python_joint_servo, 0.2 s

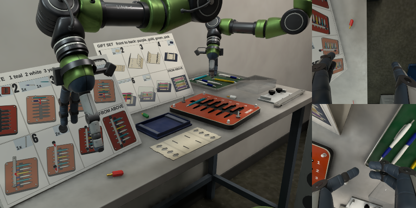R joints -17 8 83 39 -102 79, 446 -35 72, -4 -1 -100, 55 -84 -1, 19, tips 0 -19 129, 12 18 131, -12 18 131. L joints 80 38 56 -40 -95 -90, 120 828 187, 0 0 -100, -99 13 0, 126, tips 0 75 145, 12 -74 147, -12 -74 147. Torso joints 816. Base. Camera -395 1100 449, 69 -64 -34, -68 -73 -1
right.servo_j([-0.300, 0.134, 1.440, 0.682, -1.782, 1.377])
right.gripper.move(0.019)
right.move_thumb(0.000, -0.019, 0.129)
right.move_index(0.012, 0.018, 0.131)
right.move_middle(-0.012, 0.018, 0.131)
left.servo_j([1.390, 0.665, 0.975, -0.700, -1.654, -1.577])
left.gripper.move(0.126)
left.move_thumb(0.000, 0.075, 0.145)
left.move_index(0.012, -0.074, 0.147)
left.move_middle(-0.012, -0.074, 0.147)
torso.move(0.816)
base.move(0.000, 0.000, 0.000)

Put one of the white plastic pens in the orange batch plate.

right.servo_j([-0.180, 0.121, 1.461, 0.690, -1.707, 1.433])
right.move_thumb(0.000, -0.019, 0.130)
